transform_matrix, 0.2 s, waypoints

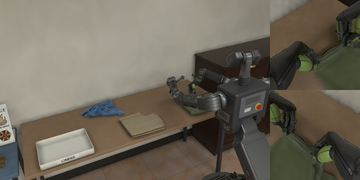R 639 -63 65, -36 29 -89, 93 24 -30, 2, tips 15 36 125, 21 52 126, 4 53 126, -12 45 120, -27 49 110. L 643 58 62, -36 -30 -88, -92 24 30, 0, tips 16 -40 125, 22 -56 127, 4 -55 126, -12 -47 121, -27 -49 109. Base. Camera -1020 1164 1166, 82 -34 -45, -41 -91 -6
right matrix: -0.125 0.925 -0.359 0.639 0.926 0.238 0.293 -0.063 0.356 -0.296 -0.886 0.065; gripper: 0.002; thumb: 0.015 0.036 0.125; index: 0.021 0.052 0.126; middle: 0.004 0.053 0.126; ring: -0.012 0.045 0.120; little: -0.027 0.049 0.110
left matrix: -0.119 -0.924 -0.364 0.643 -0.925 0.237 -0.298 0.058 0.362 0.301 -0.882 0.062; gripper: 0.000; thumb: 0.016 -0.040 0.125; index: 0.022 -0.056 0.127; middle: 0.004 -0.055 0.126; ring: -0.012 -0.047 0.121; little: -0.027 -0.049 0.109
base: 0.000 0.000 0.000

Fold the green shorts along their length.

right matrix: -0.117 0.926 -0.358 0.642 0.927 0.231 0.296 -0.063 0.357 -0.297 -0.886 0.061; gripper: 0.000; thumb: 0.019 0.071 0.108; index: 0.019 0.031 0.117; middle: 0.005 0.043 0.120; ring: -0.011 0.045 0.120
left matrix: -0.119 -0.925 -0.360 0.646 -0.926 0.235 -0.297 0.058 0.359 0.298 -0.884 0.058; thumb: 0.020 -0.075 0.107; index: 0.019 -0.034 0.117; middle: 0.005 -0.044 0.121; ring: -0.013 -0.048 0.122
